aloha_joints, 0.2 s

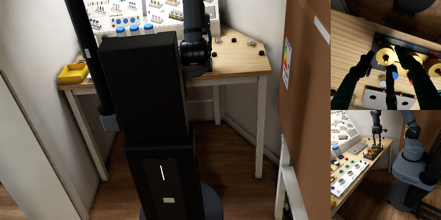R joints 71 -70 25 110 -14 52 -75, 454 -157 899, 0 0 -100, -86 51 0, 59. Torso joints 712. Base. Camera -930 -234 1632, 78 18 -60, 11 -98 -15
[1.246, -1.221, 0.436, 1.918, -0.237, 0.912, -1.309, 0.46, 0.712, 0.000, 0.000, 0.000]

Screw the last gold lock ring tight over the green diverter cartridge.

[1.273, -1.251, 0.449, 1.893, -0.241, 0.930, -1.827, 0.46, 0.711, 0.000, 0.000, 0.000]
